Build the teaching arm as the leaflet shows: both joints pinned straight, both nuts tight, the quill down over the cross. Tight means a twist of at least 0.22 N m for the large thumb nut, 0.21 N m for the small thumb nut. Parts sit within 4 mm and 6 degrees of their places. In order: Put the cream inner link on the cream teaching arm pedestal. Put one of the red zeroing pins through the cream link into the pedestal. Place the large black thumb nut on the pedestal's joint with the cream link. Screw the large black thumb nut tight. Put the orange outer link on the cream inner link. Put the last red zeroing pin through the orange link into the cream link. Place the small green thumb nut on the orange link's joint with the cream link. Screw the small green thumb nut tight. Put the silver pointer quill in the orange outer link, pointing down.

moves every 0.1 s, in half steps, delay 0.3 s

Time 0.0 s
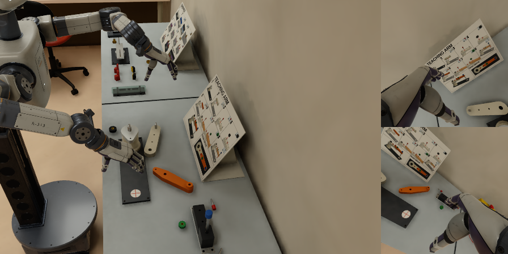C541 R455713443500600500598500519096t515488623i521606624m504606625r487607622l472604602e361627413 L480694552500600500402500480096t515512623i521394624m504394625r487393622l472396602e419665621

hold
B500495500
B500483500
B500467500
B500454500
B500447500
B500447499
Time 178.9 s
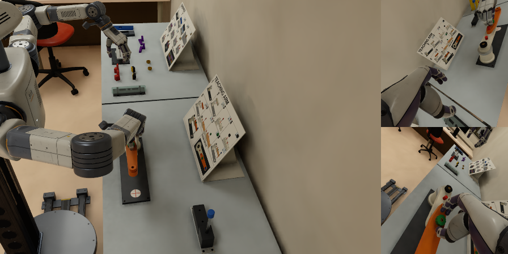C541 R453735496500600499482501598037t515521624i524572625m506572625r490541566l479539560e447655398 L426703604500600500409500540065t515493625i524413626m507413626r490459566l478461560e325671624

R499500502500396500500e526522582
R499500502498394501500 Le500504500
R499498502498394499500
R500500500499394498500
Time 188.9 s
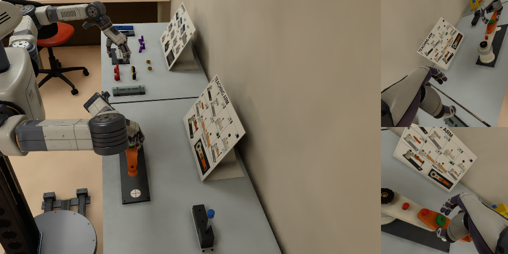C541 R453736496499600500599501512036t515521624i524572625m507572626r490540566l479539560e453656420 L426703604500600500409500540065t515493625i524413626m507413626r490459566l478461560e325671624

hold
hold
R500500500
Rt500505500i500495500m500494500
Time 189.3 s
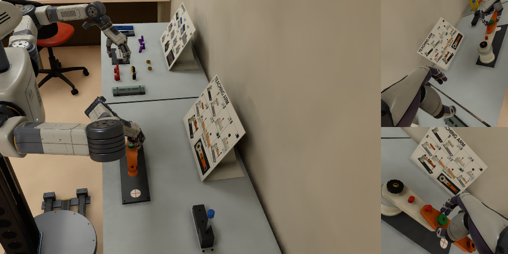C541 R453737496499600500596500529036t515521624i524572625m507572626r490540566l479539560e452656414 L426703604500600500409500540065t515493625i524413626m507413626r490459566l478461560e325671624

hold
Ri500494500m500494500
Rt500504500i500494500m500494500
Rt500504500i500494500m500494500
Rt500499500i500499500m500498499
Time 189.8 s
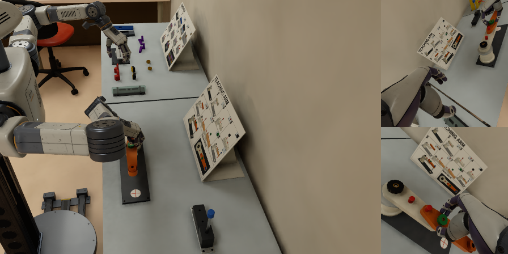C541 R453737496500600500596500529028t515525624i524568626m507568626r490540566l479539560e452656414 L426703604500600500409500540065t515493625i524413626m507413626r490459566l478461560e325671624

Rt501512497i499494498m499493497r500501499l500500499
Rt503525492i498488496m499488494r500500497l501500497
Rt504533487i498484494m499483492
R500500500r500500497l501501497
Rt503529489r500500497
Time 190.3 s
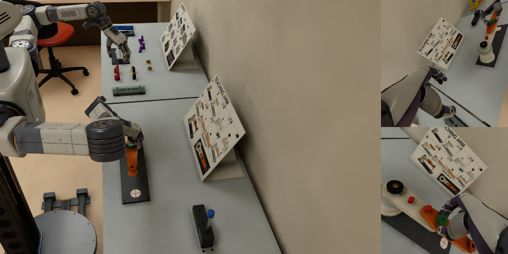C541 R453737496500600500596500529023t515527624i524564626m507565626r490540566l478539559e452656414 L426703604500600500409500540065t515493625i524413626m507413626r490459566l478461560e325671624

Rt501522492i497489496m499486494r500500497l500500498
R500500500r500500497l500500498
Rt501523492m499487495l500500498
Rr500501497l500501498
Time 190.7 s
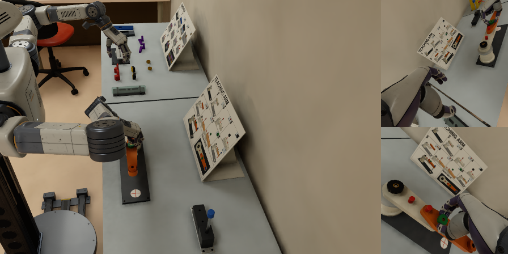C541 R453737496500600500596500529019t516529624i525562625m506564625r490540562l479540556e452656414 L426703604500600500409500540065t515493625i524413626m507413626r490459566l478461560e325671624

hold
R499500498500518500500
R501500498500552500500t501523492r499501499l500501498e510508549
R501500498500576500500t502526491i498487496m500485494
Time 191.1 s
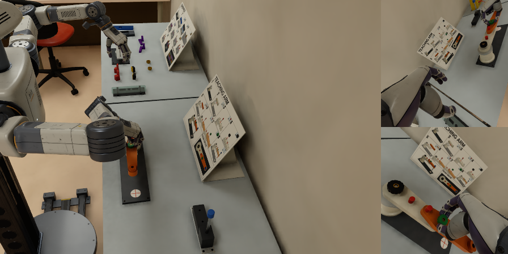C541 R453737496500600500596500529020t516529624i523563625m505564626r490540558l479540553e452656414 L426703604500600500409500540065t515493625i524413626m507413626r490459566l478461560e325671624

R499500498500584500500t504529489i498485495m500483493r500501499e511520574
R499500498500566500500t508532487i498484494m500481491r500502499
R499500496498534501500i497486495
Rt514531487
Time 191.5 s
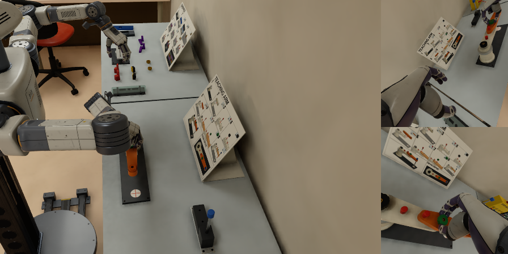C541 R454737496500600501599500490019t510529624i524562625m506564626r490541557l478541551e454659423 L426703604500600500409500540065t515493625i524413626m507413626r490459566l478461560e325671624

Rt515532487
hold
Rt516532487
R497500497500514500500
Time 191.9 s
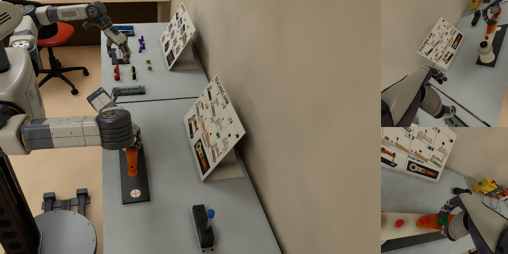C541 R454737496500600501594500467017t507530623i524560625m509565626r490543556l478542551e455661430 L427703604500600500409500540065t515493625i524413626m507413626r490459566l478461560e325671624

R497500497501542502500t517533486m496480490
R497500497501548502500
R497500497500528500500t518533486i497486494
hold
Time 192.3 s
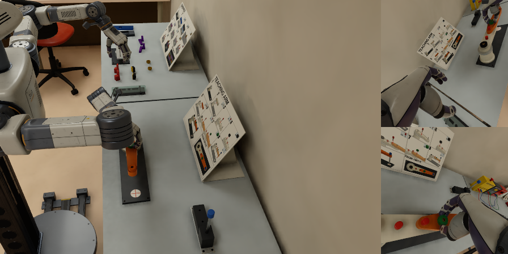C541 R454737496500600501593500464018t508530623i524560625m509564626r490543556l478542551e455661431 L427703604500600500409500540065t515493625i524413626m507413626r490459566l478461560e325671624

hold
Rt518533486i495485494m501482492
R500500500501516502500i495482493
R502500499501544502500e499504525
